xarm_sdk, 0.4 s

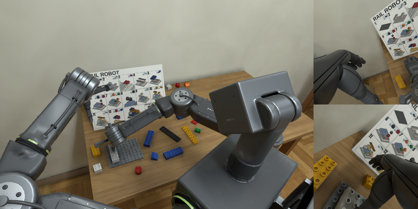R 588 78 47, 15 -5 -99, 94 -32 15, 81, tips 13 -21 97, 18 100 97, 3 101 99, -11 101 96, -23 96 79. L 540 177 316, 0 0 -100, -100 0 0, 81, tips 13 10 103, 18 -89 104, 3 -90 105, -11 -90 102, -24 -88 86. Base. Camera 0 328 789, 56 -52 -64, -65 -76 4
right.set_servo_cartesian([587.5, 77.7, 47.1, 171.1, 0.1, 71.3])
right.set_gripper_position(850)
right.move_thumb(12.9, -21.4, 97.0)
right.move_index(17.6, 100.3, 97.2)
right.move_middle(3.3, 100.6, 98.5)
right.move_ring(-10.7, 100.9, 95.5)
right.move_little(-23.1, 96.4, 79.3)
left.set_servo_cartesian([540.0, 177.5, 316.3, 179.9, 0.0, -89.9])
left.set_gripper_position(850)
left.move_thumb(12.6, 10.3, 103.3)
left.move_index(17.7, -89.0, 104.3)
left.move_middle(3.3, -89.5, 105.2)
left.move_ring(-10.6, -90.1, 102.1)
left.move_little(-23.6, -87.9, 85.7)
base.move(0.0, 0.0, 0.0)

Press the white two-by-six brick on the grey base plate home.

right.set_servo_cartesian([585.4, 77.0, 26.3, 171.0, 0.0, 71.3])
right.move_thumb(12.9, -21.5, 97.0)
right.move_index(17.5, 101.3, 96.7)
right.move_ring(-10.6, 100.9, 95.5)
right.move_little(-23.4, 98.0, 77.6)
left.set_servo_cartesian([539.8, 177.5, 316.0, 179.9, 0.0, -90.0])
base.move(0.0, 0.1, 0.0)
